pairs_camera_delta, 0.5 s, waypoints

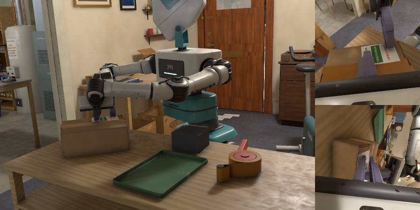R -198 33 1544, 22 63 -74, 5 -77 -64, 12. L -263 51 1502, -15 44 89, 97 -10 21, 0. Base. Camera 517, -6 -97 -24

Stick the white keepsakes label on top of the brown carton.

R: position x=+20 y=-60 z=+14 rotation rx=+0.3 ry=-0.1 rz=-0.3 grip=+41 | L: position x=+23 y=-30 z=-13 rotation rx=-1.0 ry=+0.2 rz=-0.7 grip=+40 | base forward=+0 left=+0 turn_left=+0.0
